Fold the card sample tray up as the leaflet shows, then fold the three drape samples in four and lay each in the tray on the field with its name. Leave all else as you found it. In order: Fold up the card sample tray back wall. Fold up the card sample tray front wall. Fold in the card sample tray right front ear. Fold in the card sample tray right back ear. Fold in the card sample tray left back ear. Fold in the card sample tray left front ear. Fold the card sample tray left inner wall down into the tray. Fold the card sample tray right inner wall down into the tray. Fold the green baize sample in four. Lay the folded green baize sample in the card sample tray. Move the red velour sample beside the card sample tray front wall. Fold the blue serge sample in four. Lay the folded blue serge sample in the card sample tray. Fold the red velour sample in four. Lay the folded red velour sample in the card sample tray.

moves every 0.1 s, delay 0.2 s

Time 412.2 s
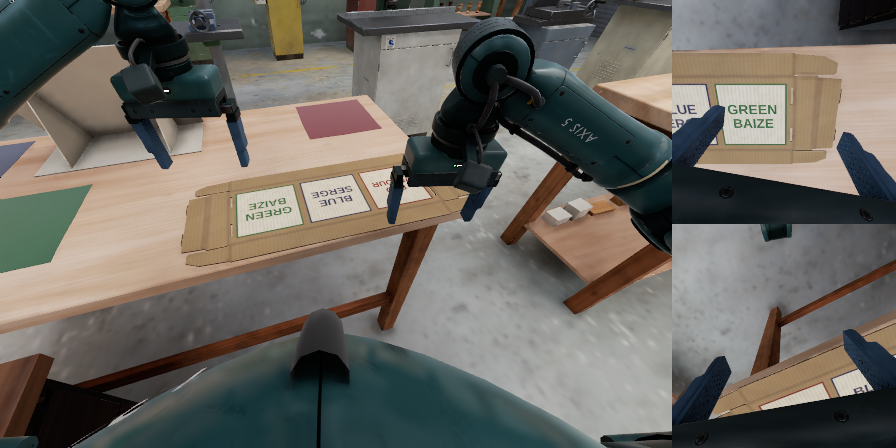C548 R536580316501600500400501496110e602556296 L449563331499600499400499496110e395540289 E497548

hold
E510497
E534491
E568482
E601473
E624467
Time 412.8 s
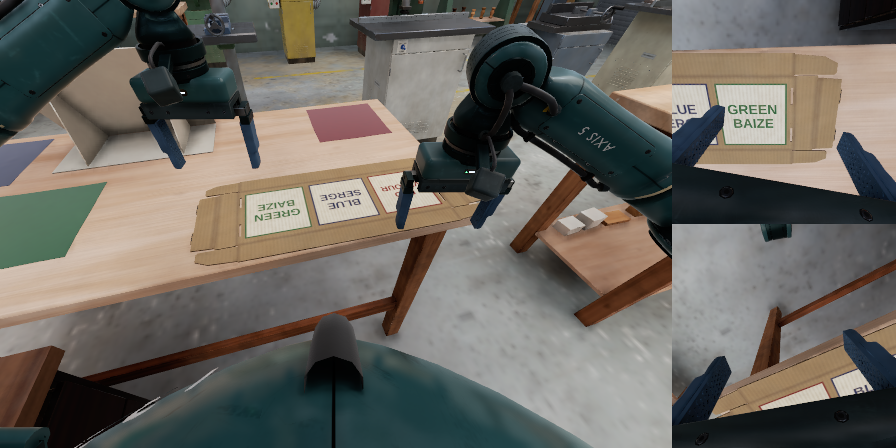C547 R542580313501600500400501503110e606556289 L456563334499600499400499503110e399541296 E501547

E631465
E620468
E593475
E557485
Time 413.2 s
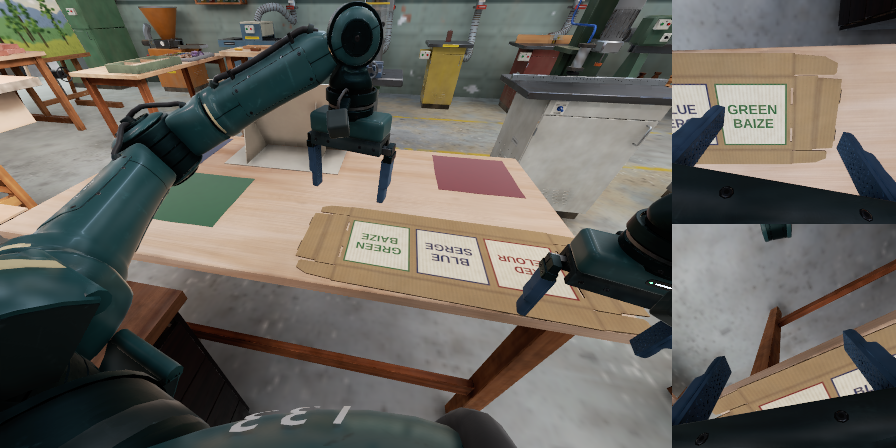C539 R579584282500600500414501550110e624560230 L513566341499600500413499550110e445544335 E530539

hold
hold
hold
hold
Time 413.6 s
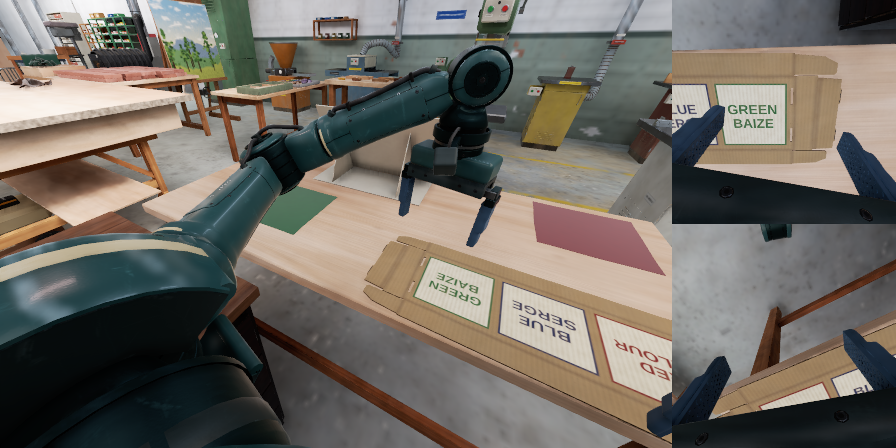C535 R591585260500600499429501571110e621561199 L542568334499600500429499570110e475546345 E545535

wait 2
E503499
E521497
E551493
E584488
E607485
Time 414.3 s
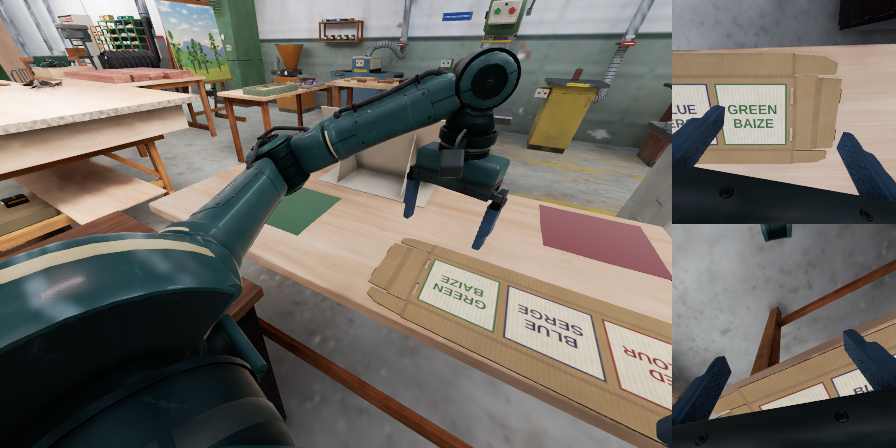C535 R592585258500600499431501572110e620561196 L545568333499600500431499572110e478546346 E546535

E610484
E592487
E559491
hold
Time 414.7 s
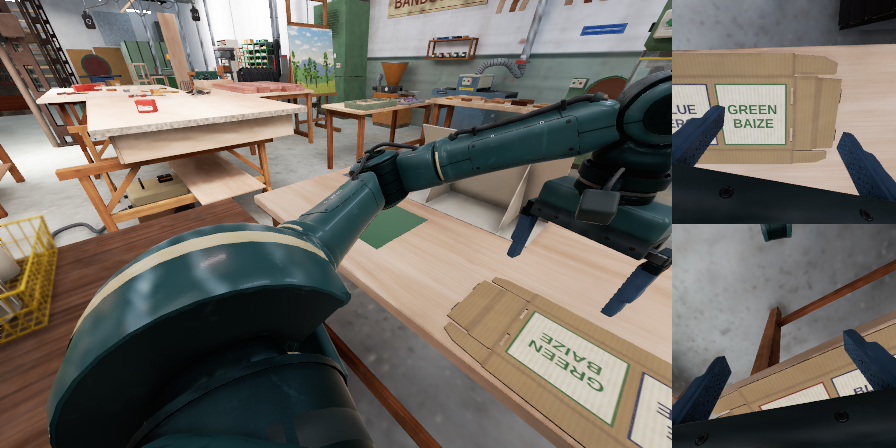C532 R597587221500600499463501593110e600563153 L582569308499600501463499593110e525547346 E568532

hold
hold
hold
hold
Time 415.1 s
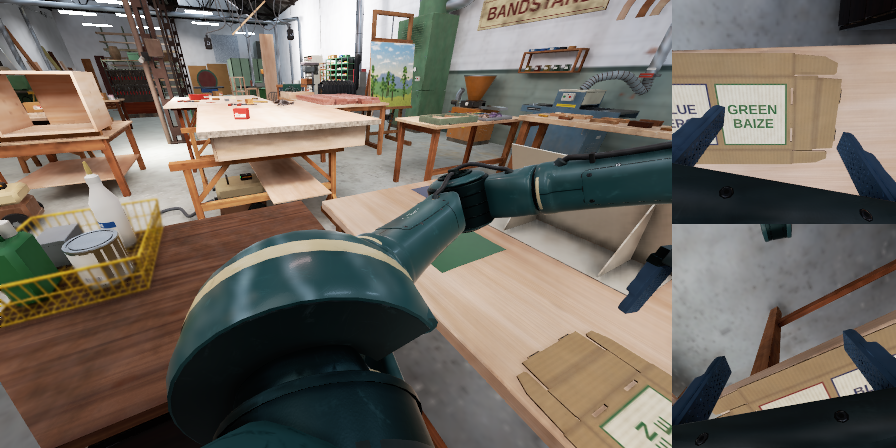C530 R594588201500600499483501598110e584564134 L597570290499600501482499598110e549548338 E580530

hold
E498500
E485498
E461495
E429491
E396487
E369484
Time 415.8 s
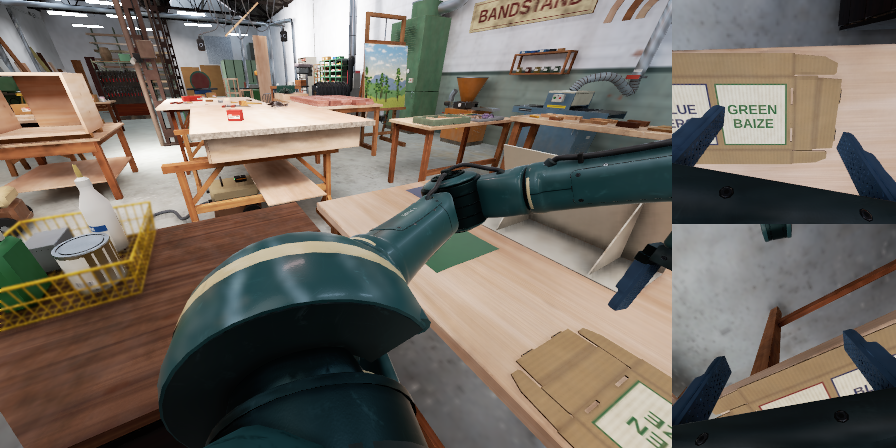C530 R595588206500600499478501598110e588564138 L594570295499600501478499597110e543548340 E577530

E350482
E340480
E341480
E353481
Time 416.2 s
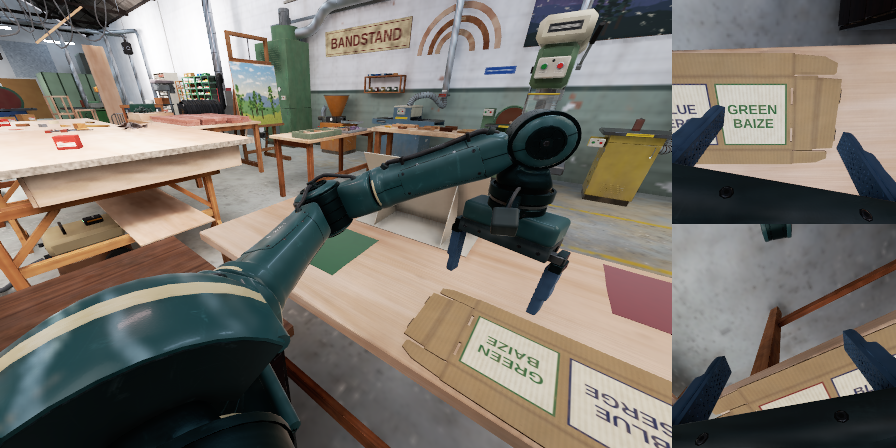C526 R593589253500600499435501576110e619565189 L550572330499600500435499576110e484550347 E549526

E374484
E402488
E437492
hold
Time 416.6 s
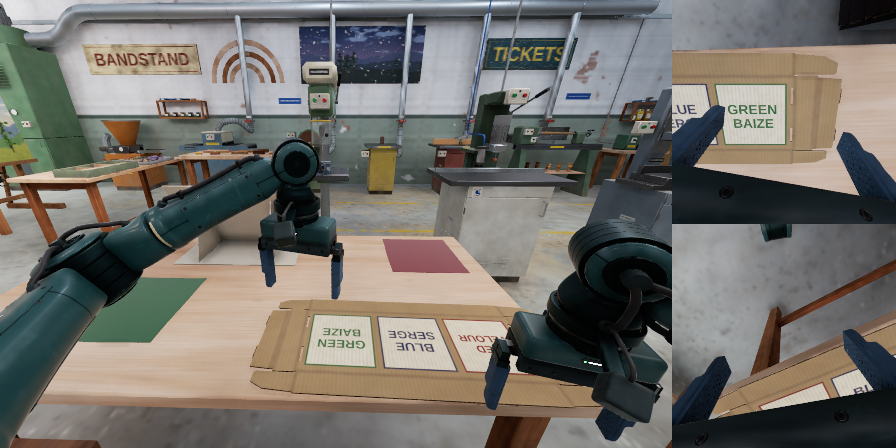C522 R558591303500600500402501522110e617567267 L478574339499600499402499522110e415552313 E513522

hold
hold
hold
hold
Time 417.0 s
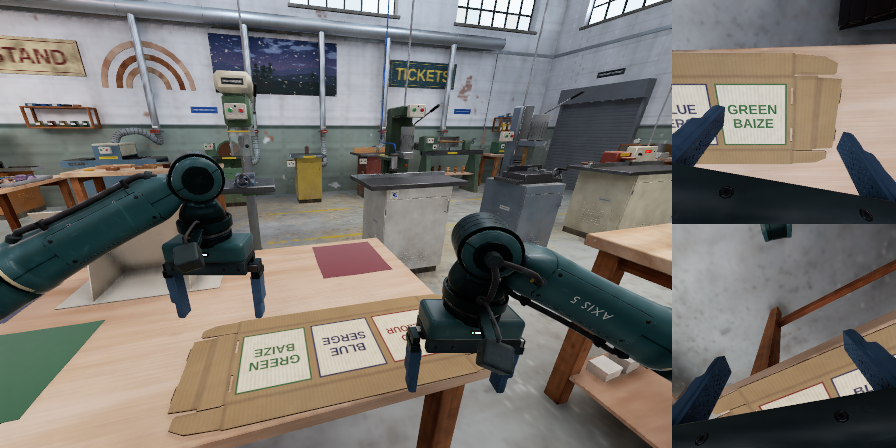C520 R540592314501600500400501501110e605568291 L454575332499600499400499500110e398552293 E500520

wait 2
E490502
E468505
E435510
E401514
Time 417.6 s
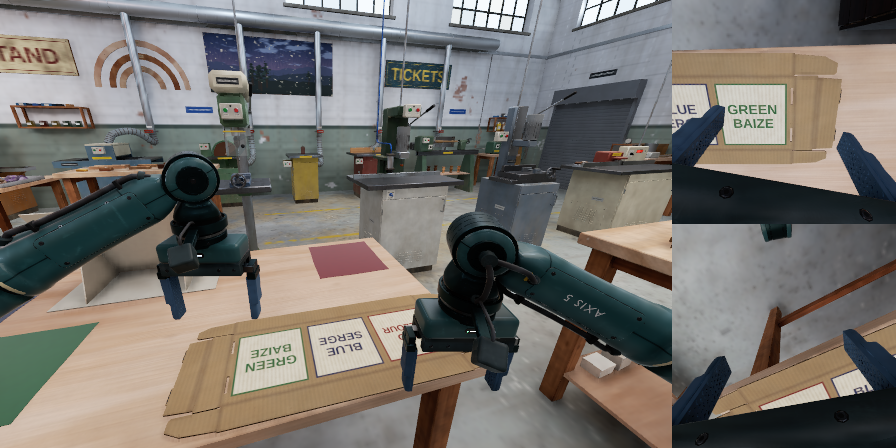C520 R539592314501600500400501499110e604568293 L451574331499600499400499498110e396552291 E499520

E373518
E354521
E346522
E351521
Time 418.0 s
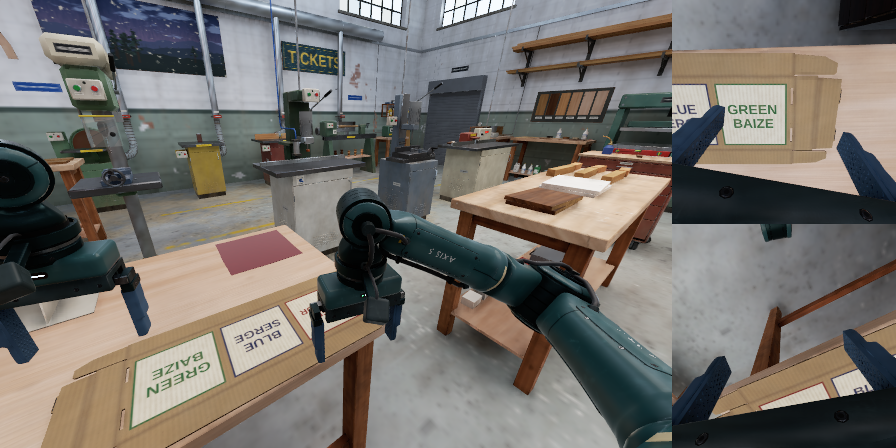C524 R500590322501600500409501459110e568566328 L413573303499600499409499459110e379551244 E476523

E368519
E395515
E430510
hold
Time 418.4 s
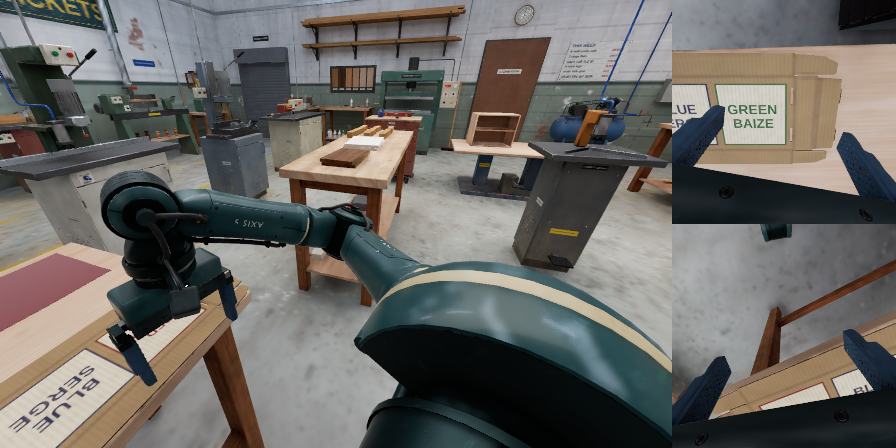C529 R444588304500600500449501414110e496564348 L385571238500600499449499414110e390549170 E440528

hold
hold
hold
hold
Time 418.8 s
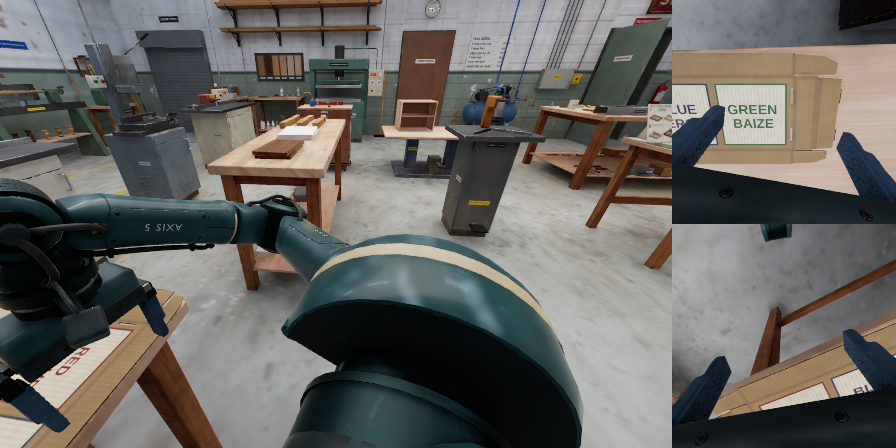C530 R431588293500600500465501406110e474564346 L384570217500600499466499406110e402548151 E430530

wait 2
R500498500 L500498500
R500493500e500493500 L500493500e500493500
R500487500e500486500 L500487500e500486500
R500480500e500481500 L500480500e500480500
R500476500e499478500 L500476500e500478501
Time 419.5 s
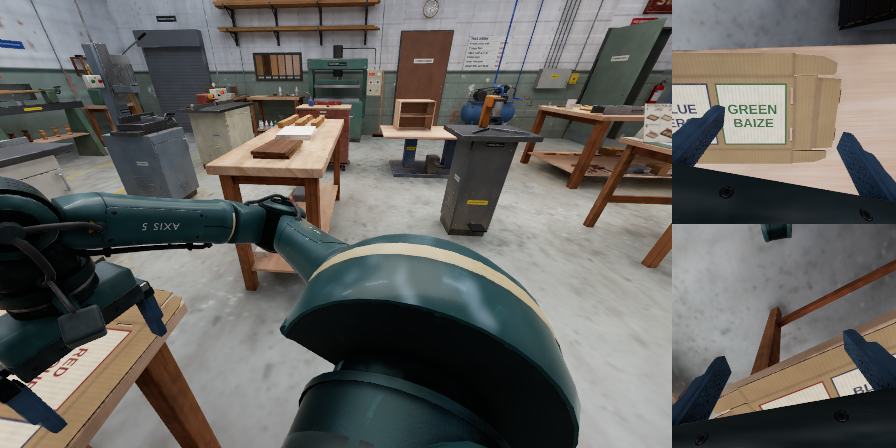C530 R431587292500600500466501406110e474563345 L384570217501600499466499406110e402548151 E430530

R500477500e499478500 L500476500e500479501
R500480500e500481500 L500480500e500482501
R500480500e500481500 L500480500e500480500
R500480500e500480500 L500480500e500479500
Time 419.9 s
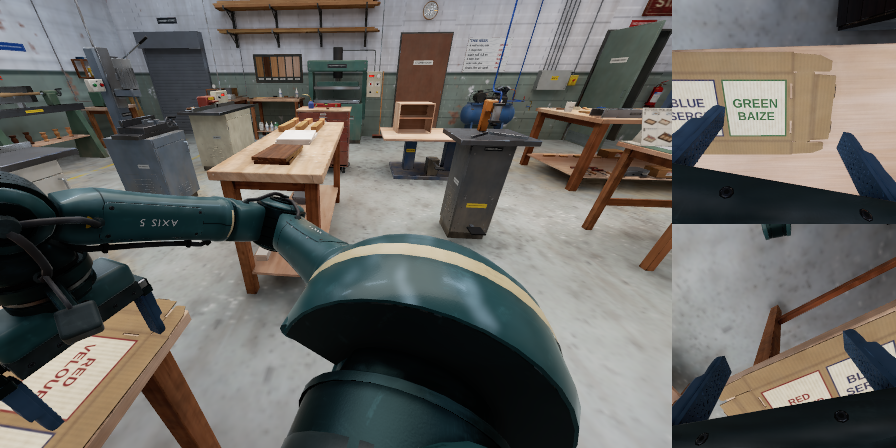C530 R431586292500600500466501406110e474562346 L384568217500600499466499406110e402547152 E430530

R500481500e500481500 L500481500e500481500
R500481500e500481500 L500481500e500482500
R500481500e500481500 L500481500e500481500
R500482500e500481500 L500482500e500481500
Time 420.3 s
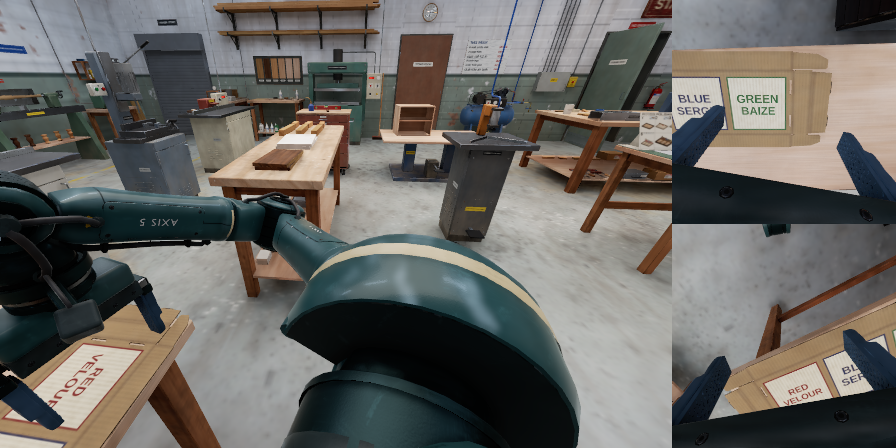C530 R431586293500600500466501406110e474563345 L384568217500600499466499406110e402547152 E430530

R500482500e500482500 L500482500e500482500
R500483500e500482500 L500483500e500482500
R500483500e500483500 L500483500e500482500
R500484500e500484500 L500484500e500484500
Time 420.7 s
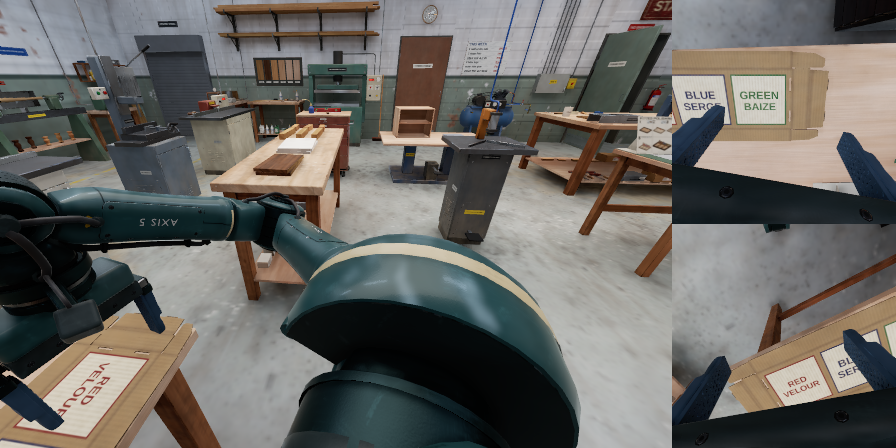C530 R431585293500600500466501406110e474562345 L384568217500600499466499406110e402547152 E430530

R500483500e500484500 L500483500e500484500
R500483500e500483500 L500484500e500484500
R500486500e501484500 L500486500e500484499
R500491500e502488500 L500491500e500488498
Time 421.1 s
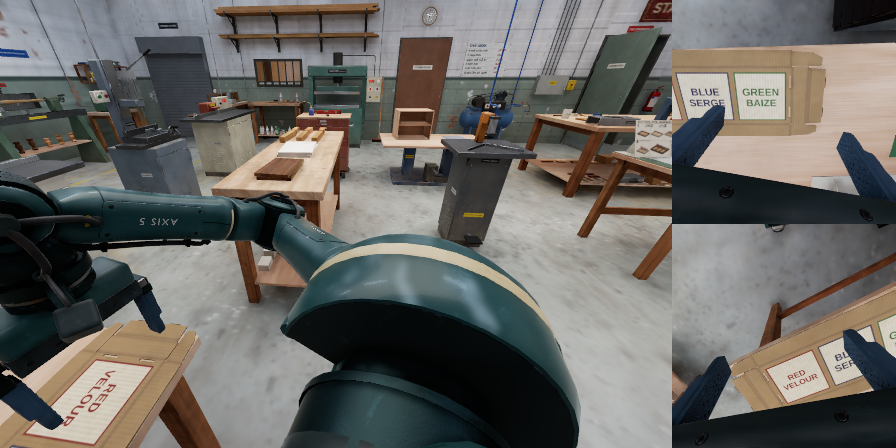C530 R431585293500600500466501406110e474562345 L384568217500600499466499406110e402547152 E430530

hold
R500500500
hold
hold
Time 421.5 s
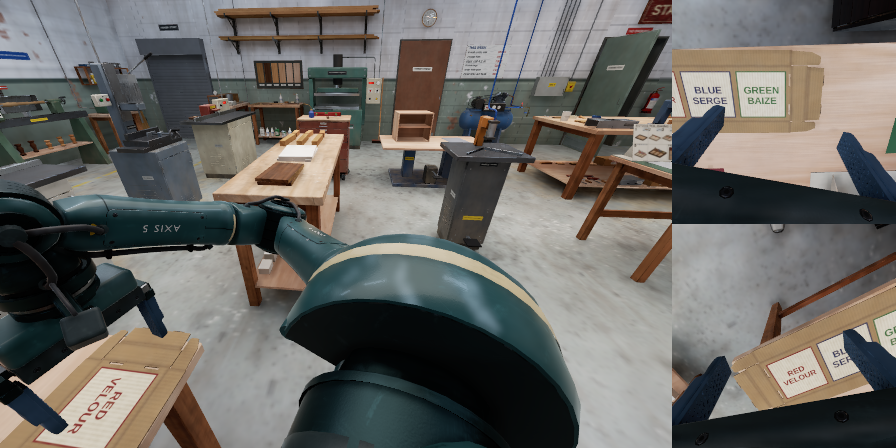C530 R431588293500600500466500406110e474564346 L384571217500600499466499406110e402548151 E430530

hold
B504500500
B516500500
B531500500
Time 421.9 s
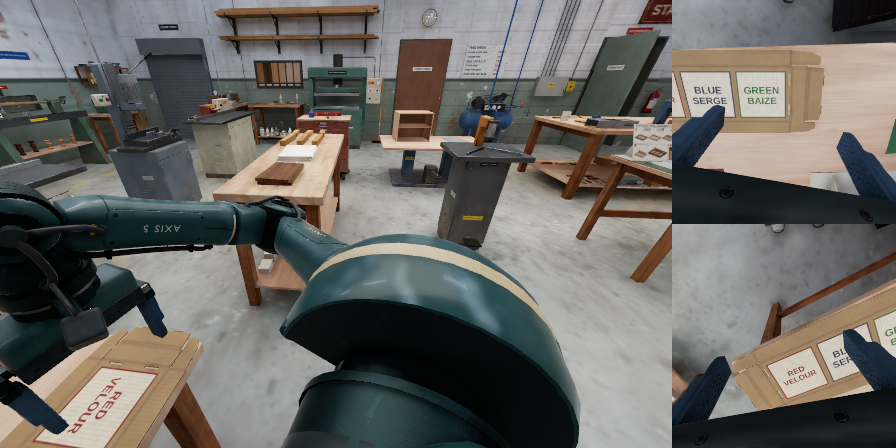C530 R431588293500600500466501406110e474564346 L384570217500600499466499406110e402548151 E430530

B546500500
B555500500
B557500500
B551500500
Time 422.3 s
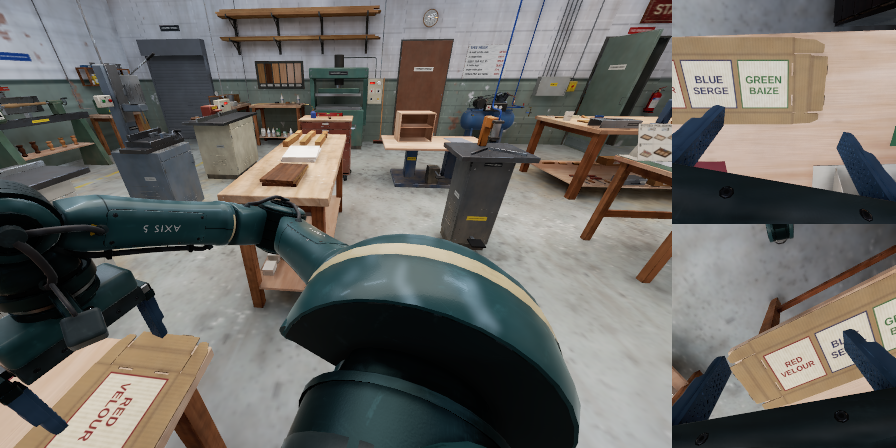C530 R431588293500600501466501406110e474564346 L384570217500600499466499406110e401548151 E430530

B539500500
B524500500
hold
hold
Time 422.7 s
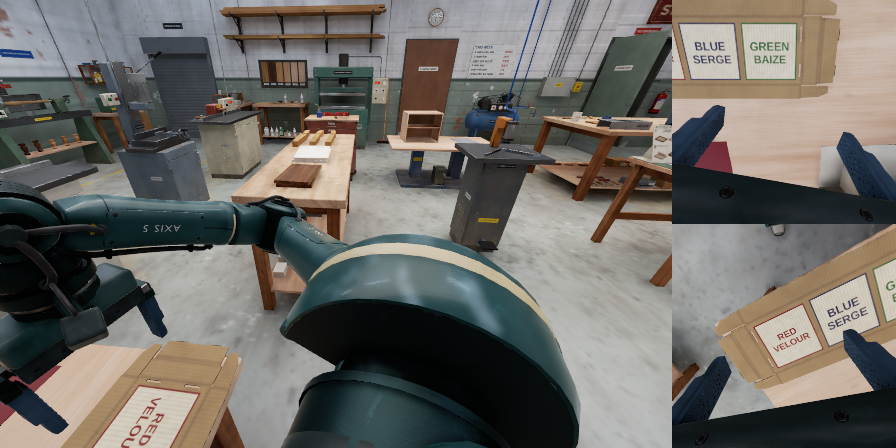C530 R431588292501600500465501406110e475564345 L384571217501600498466499406110e403548151 E430530

hold
hold
hold
hold
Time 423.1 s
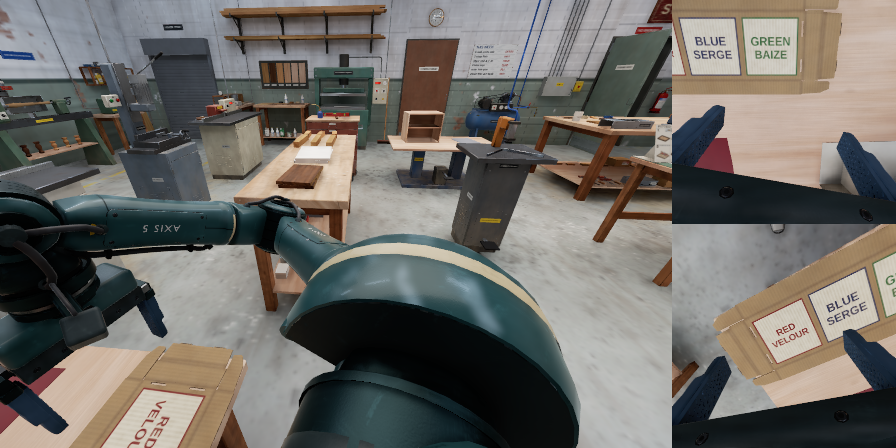C530 R431588293500600500466501406110e473564346 L384570217500600499466499406110e401548151 E430530

hold
E501500
E511503
E534509
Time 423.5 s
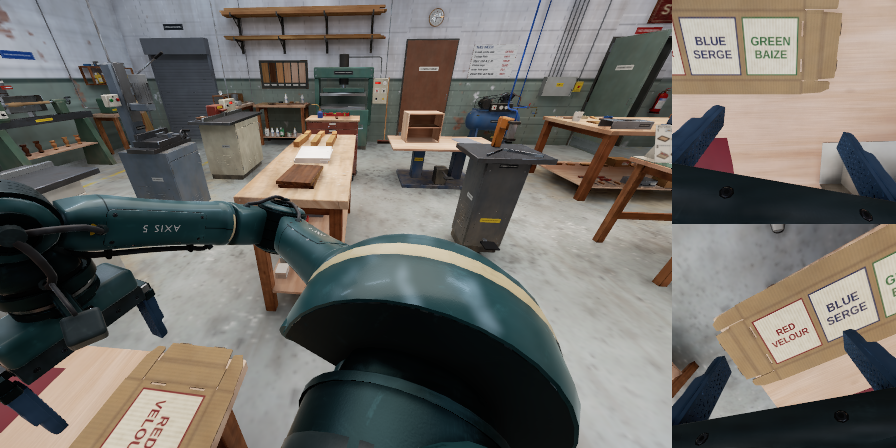C530 R431588292500600500466501406110e474564345 L384570217500600499466499406110e402548151 E430530

E565518
E597527
E625535
E646540
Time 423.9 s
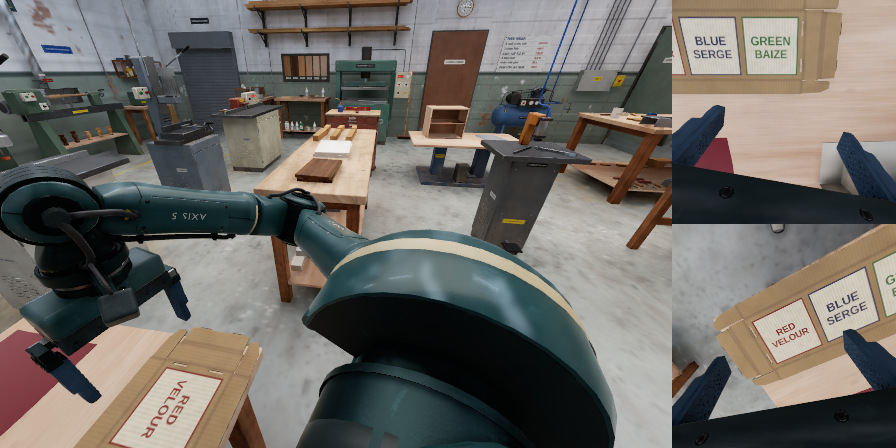C532 R439587300500600500455501411110e488563348 L384570230500600499456499410110e394548163 E436532

E658543
E660544
E651542
E631536
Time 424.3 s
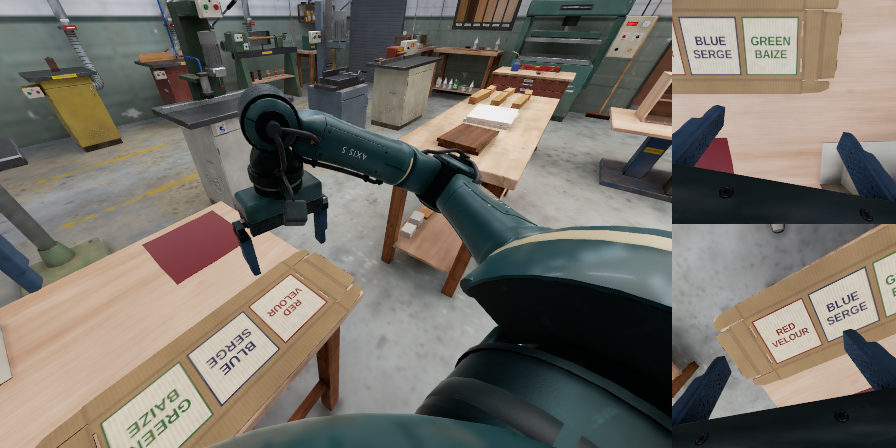C541 R489583322501600500414501448110e555559336 L405566292499600499414499448110e377544230 E469541

E604528
E570519
hold
hold
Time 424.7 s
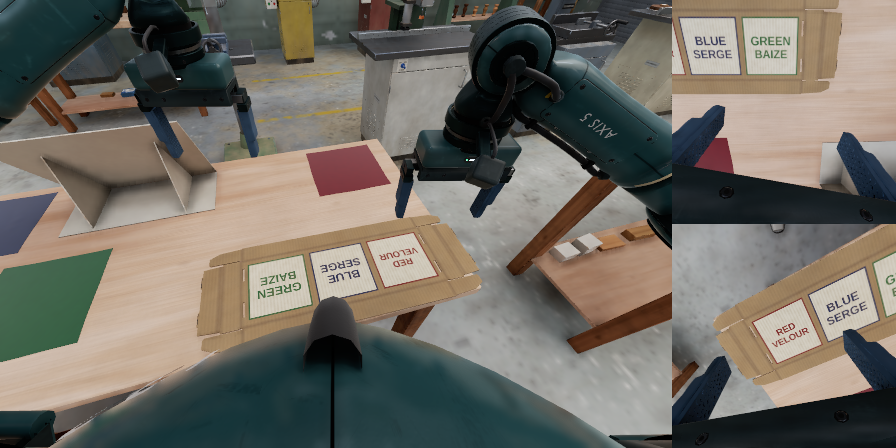C550 R544579313501600500400501505110e608555288 L458562335499600499400499505110e401540298 E502550

hold
hold
hold
hold
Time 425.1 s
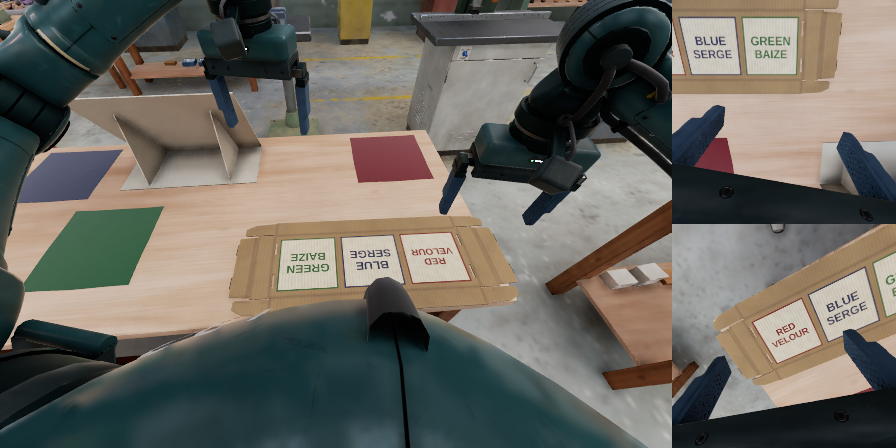C552 R555578307500600500402501518110e615555273 L473561340499600499402499518110e411539311 E510552

hold
L493497505499507502500e499491499
L486495510498515504500e496484497
L482493513498519505500e495481496
L482493513498519505500e496482496
L482493514498518505500e497483496
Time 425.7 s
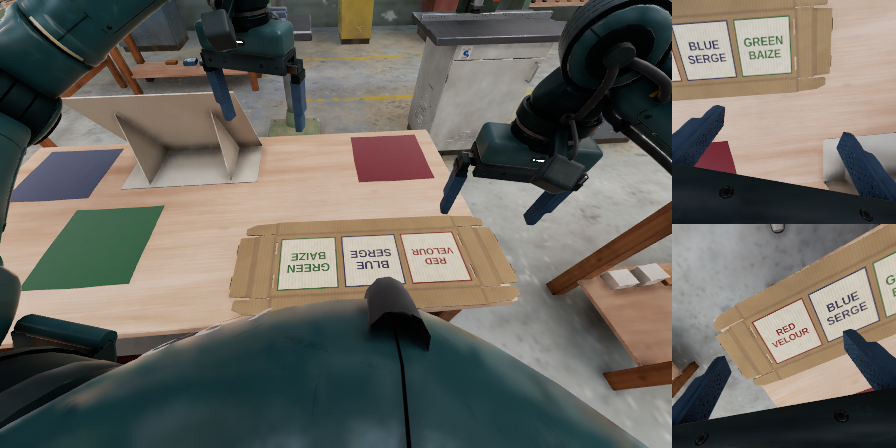C552 R555578307500600500402501518110e615554273 L470560342496600498404496528110e410535311 E510552

L482494514498518505500e499484497
L483494514498518505500e500485497
L483493514498518505500e501484497
L483493514498518505500e501486497
